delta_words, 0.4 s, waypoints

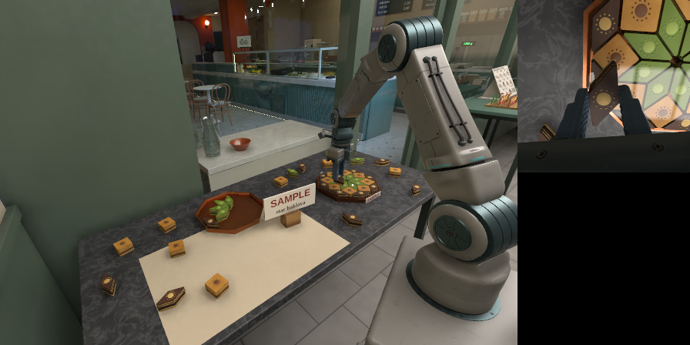R 282 455 867, 0 100 0, 73 -1 68, 30. Base. Camera 1415, -3 44 90, 100 6 0

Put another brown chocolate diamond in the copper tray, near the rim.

R left 146 down 2 near 23 cw 4 close 4
